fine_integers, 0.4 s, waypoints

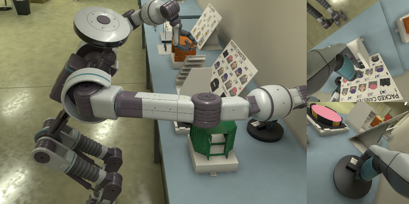R 921 -167 44, 0 0 -100, -32 95 0, 15, tips 21 42 154, 29 78 155, 6 78 155. L 628 293 278, 88 -2 -47, 46 18 87, 3, tips 21 -41 153, 24 -75 155, 9 -54 93. Base. Camera 275 -1255 933, 7 83 -55, 100 -8 0
92089,-16702,4422,5151,-30943,57,1545,2112,4195,15425,2947,7751,15478,580,7808,15483,62816,29342,27803,13972,16574,8211,287,2133,-4110,15302,2374,-7472,15499,872,-5403,9272,0,0,0

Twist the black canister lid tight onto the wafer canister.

92101,-16694,4981,5137,-30931,-25,45,2425,7387,14116,2957,5655,14683,671,6632,14971,62893,29374,27764,13974,16577,8207,289,2126,-4164,15300,2329,-7536,15495,873,-5403,9283,-17,-3,2
